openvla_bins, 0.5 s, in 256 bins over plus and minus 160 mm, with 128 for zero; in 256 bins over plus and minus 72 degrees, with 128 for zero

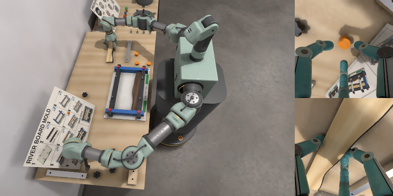R -299 -456 1316, 1 44 90, 100 -4 0, 31, tips 0 -49 146, -2 8 144, -11 8 142. L -336 328 888, 1 43 90, -57 74 -35, 47, tips 0 32 147, 27 -16 147, -27 -16 147. Base. Camera 1002, -1 -43 -90

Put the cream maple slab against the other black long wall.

128 118 106 128 128 128 30 128 128 128 129 128 128 129 128 127 128 128 128 128 128 128 84 128 128 128 128 128 128 128 128 128 128 128 128
